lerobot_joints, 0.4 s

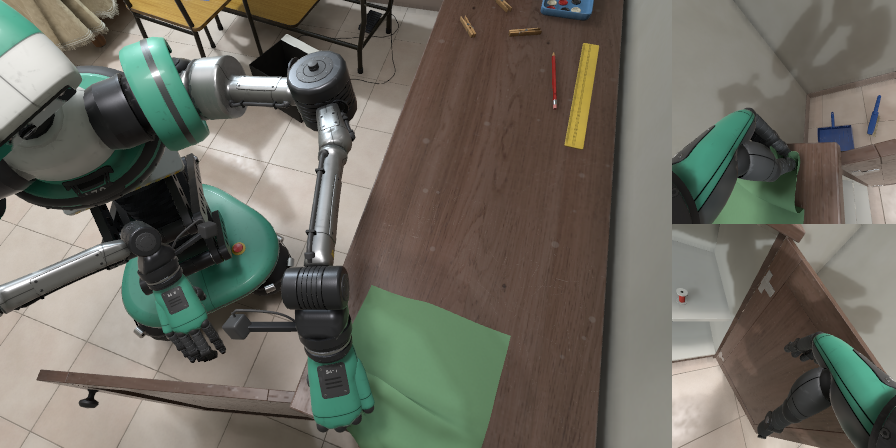R joints 125 8 -106 115 -122 85 -67, 464 91 701, 0 0 -100, 100 0 0, 96, tips 15 -12 123, 21 106 124, 4 106 125, -13 107 122, -28 104 102. L joints -49 127 77 84 90 -56 18, 711 253 824, 1 -1 -100, -97 26 -1, 0, tips 14 -38 126, 16 -52 126, 7 -44 66, -10 -42 59, -21 -41 54. Torso joints 62. Camera 780 285 1454, -46 14 -88, 42 90 -8
{"right_j1.pos": 124.9, "right_j2.pos": 7.9, "right_j3.pos": -106.3, "right_j4.pos": 115.3, "right_j5.pos": -121.6, "right_j6.pos": 84.5, "right_j7.pos": -67.3, "right_grip.pos": 100, "right_thumb_x.pos": 14.9, "right_thumb_y.pos": -12.0, "right_thumb_z.pos": 123.1, "right_index_x.pos": 21.1, "right_index_y.pos": 105.6, "right_index_z.pos": 124.2, "right_middle_x.pos": 3.9, "right_middle_y.pos": 106.3, "right_middle_z.pos": 125.3, "right_ring_x.pos": -12.6, "right_ring_y.pos": 106.7, "right_ring_z.pos": 121.6, "right_little_x.pos": -28.2, "right_little_y.pos": 104.4, "right_little_z.pos": 102.2, "left_j1.pos": -48.6, "left_j2.pos": 127.2, "left_j3.pos": 76.8, "left_j4.pos": 84.1, "left_j5.pos": 89.6, "left_j6.pos": -56.0, "left_j7.pos": 18.4, "left_grip.pos": 0, "left_thumb_x.pos": 14.4, "left_thumb_y.pos": -37.6, "left_thumb_z.pos": 125.7, "left_index_x.pos": 16.5, "left_index_y.pos": -51.9, "left_index_z.pos": 125.7, "left_middle_x.pos": 6.6, "left_middle_y.pos": -43.6, "left_middle_z.pos": 66.3, "left_ring_x.pos": -9.8, "left_ring_y.pos": -41.6, "left_ring_z.pos": 59.3, "left_little_x.pos": -21.3, "left_little_y.pos": -40.8, "left_little_z.pos": 53.9, "t1.pos": 62.3}

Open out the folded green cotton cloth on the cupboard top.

{"right_j1.pos": 124.9, "right_j2.pos": 7.9, "right_j3.pos": -106.3, "right_j4.pos": 115.3, "right_j5.pos": -121.6, "right_j6.pos": 84.5, "right_j7.pos": -67.3, "right_grip.pos": 100, "right_thumb_x.pos": 14.9, "right_thumb_y.pos": -12.0, "right_thumb_z.pos": 123.1, "right_index_x.pos": 21.1, "right_index_y.pos": 105.6, "right_index_z.pos": 124.3, "right_middle_x.pos": 3.9, "right_middle_y.pos": 106.3, "right_middle_z.pos": 125.3, "right_ring_x.pos": -12.6, "right_ring_y.pos": 106.7, "right_ring_z.pos": 121.6, "right_little_x.pos": -28.2, "right_little_y.pos": 104.3, "right_little_z.pos": 102.2, "left_j1.pos": -48.6, "left_j2.pos": 127.2, "left_j3.pos": 76.8, "left_j4.pos": 84.1, "left_j5.pos": 89.6, "left_j6.pos": -56.0, "left_j7.pos": 18.4, "left_grip.pos": 5, "left_thumb_x.pos": 14.9, "left_thumb_y.pos": -29.9, "left_thumb_z.pos": 124.7, "left_index_x.pos": 15.0, "left_index_y.pos": -63.3, "left_index_z.pos": 125.7, "left_middle_x.pos": 6.6, "left_middle_y.pos": -43.6, "left_middle_z.pos": 72.5, "left_ring_x.pos": -9.7, "left_ring_y.pos": -39.1, "left_ring_z.pos": 62.9, "left_little_x.pos": -21.2, "left_little_y.pos": -40.1, "left_little_z.pos": 58.0, "t1.pos": 62.4}
